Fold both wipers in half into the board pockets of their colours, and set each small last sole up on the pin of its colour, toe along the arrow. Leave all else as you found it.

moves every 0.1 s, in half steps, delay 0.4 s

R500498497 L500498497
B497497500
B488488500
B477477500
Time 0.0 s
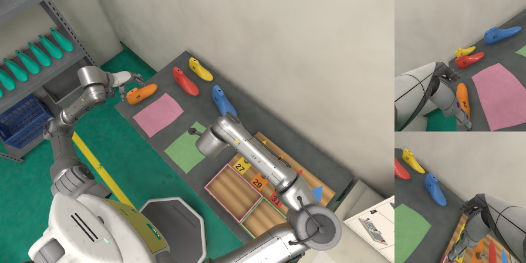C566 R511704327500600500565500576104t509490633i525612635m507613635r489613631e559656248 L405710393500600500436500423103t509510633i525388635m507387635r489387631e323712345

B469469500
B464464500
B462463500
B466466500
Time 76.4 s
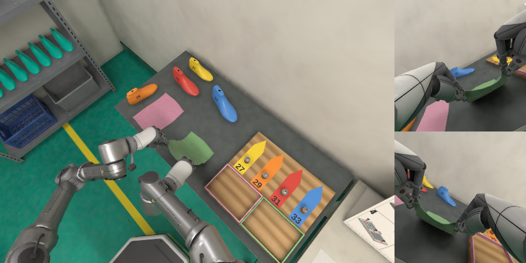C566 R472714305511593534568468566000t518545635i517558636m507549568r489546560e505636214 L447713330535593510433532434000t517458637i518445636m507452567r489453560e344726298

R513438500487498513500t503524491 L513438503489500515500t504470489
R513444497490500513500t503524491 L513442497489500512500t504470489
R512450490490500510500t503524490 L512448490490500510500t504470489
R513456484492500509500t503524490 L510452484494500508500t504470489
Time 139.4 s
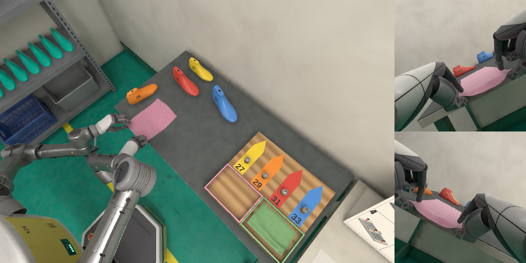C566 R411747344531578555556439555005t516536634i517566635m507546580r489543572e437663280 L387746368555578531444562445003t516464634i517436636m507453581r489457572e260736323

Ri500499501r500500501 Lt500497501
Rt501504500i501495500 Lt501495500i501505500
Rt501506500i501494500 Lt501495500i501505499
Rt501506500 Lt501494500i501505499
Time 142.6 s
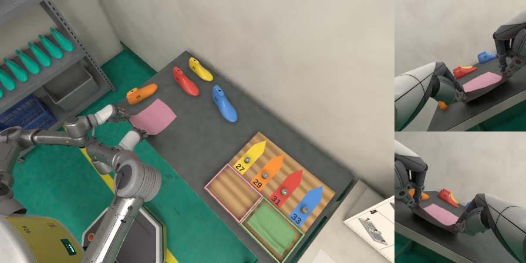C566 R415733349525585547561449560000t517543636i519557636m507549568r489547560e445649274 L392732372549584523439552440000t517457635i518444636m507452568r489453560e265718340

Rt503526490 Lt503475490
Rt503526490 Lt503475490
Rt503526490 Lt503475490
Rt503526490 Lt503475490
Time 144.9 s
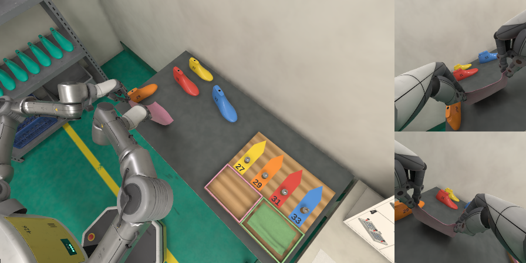C566 R425705356504596528570477568000t517543636i519557636m507549568r489547560e456634261 L401704380529596503431523431000t517457635i518444636m507452568r489453560e281687357

R515450475494500508500t503526490 L515450475492500509500t503475490
R516458469494500508500t503526490 L516456469494500508500t503475490
R516462466494500505500t503526490 L515458465495500507500t503475490
R516466469495500504500t503526490 L515464467495500504500t503475490
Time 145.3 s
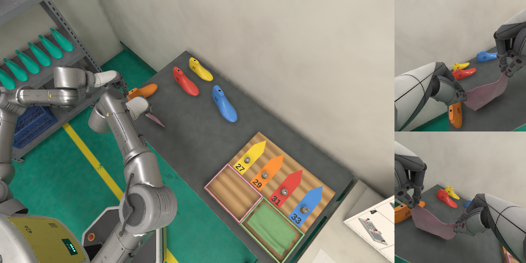C566 R428691355494598518571492570000t517543636i519556636m507549568r489547560e460630255 L404690379518598493429509430000t517457635i518444636m507452568r489453560e292673361

R514470473495500504500t503526490 L511470473497500503500t503475490
R508480481t503526490 L508480481497500503500t503475490
R504488486498500501500t503526490 L505488488t503475490
R501494492498500501500t503526490 L503492495t503475490
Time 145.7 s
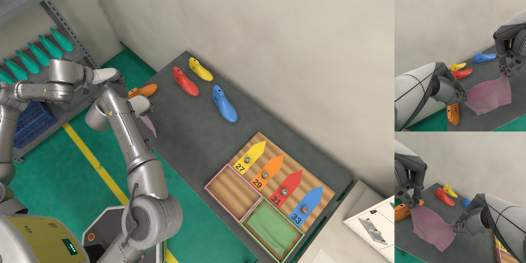C566 R431683348490599514571498570000t517543636i519556636m507549568r489547560e464627249 L407682372514598489429502430000t517457635i518444636m507452568r489453560e299668362

Rt503526490 Lt503475490
Rt503526490 Lt503475490
Rt503526490 Lt503475490
Rt503526490 Lt503475490
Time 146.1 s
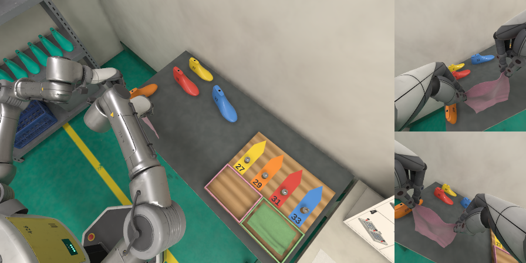C566 R432680345488599512571500570000t517543636i519556636m507549568r489547560e465626246 L408679369513598488429500430000t517457635i518444636m507452568r489453560e301666362

Rt503526490 Lt503475490 B500499500
Rt503526490 Lt503475490 B503492500
Rt503526490 Lt503475490 B507480500
Rt503526490 L508498494501500502500t503475490 B512467501
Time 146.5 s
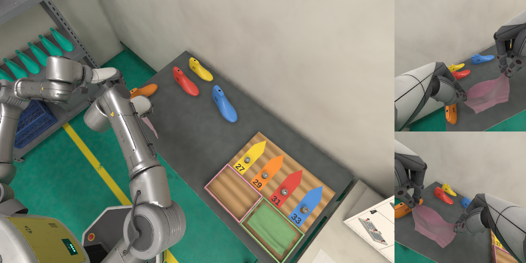C566 R432680345488599512571500570000t517543636i519556636m507549568r489547560e465626246 L408679370513598488429500430000t517457635i518444636m507452568r489453560e302666362

Rt503526490 Lt503475490 B515456500
Rt503526490 Lt503475490 B518448500
Rt503526490 Lt503475490 B520445500
Rt503526490 Lt503475490 B520444501
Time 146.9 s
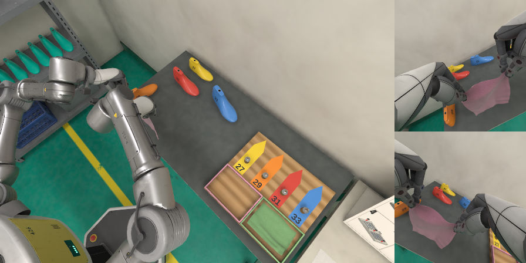C566 R437680344489599512571500570000t517543636i519556636m507549568r489547560e469626244 L413679368513598487429500430000t517457635i518444636m507452568r489453560e306666361

Rt503526490 Lt503475490 B518448501
Rt503526490 Lt503475490 B515455500
Rt503526490 Lt503475490 B512464499
Rt503526490 Lt503475490 B509476500
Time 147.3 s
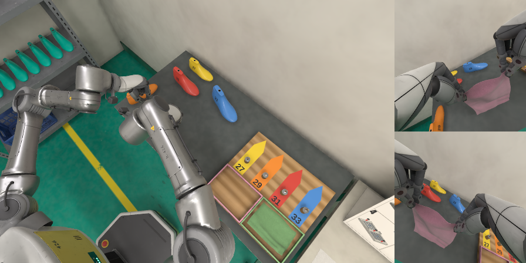C566 R464680333488599512571500570000t517543636i519556636m507549568r489547560e497626234 L440679358512599488429500430000t517457635i518444636m507452568r489453560e333666350

Rt503526490 Lt503475490 B504489500
Rt503526490 Lt503475490
Rt503526490 Lt503475490
Rt503526490 Lt503475490
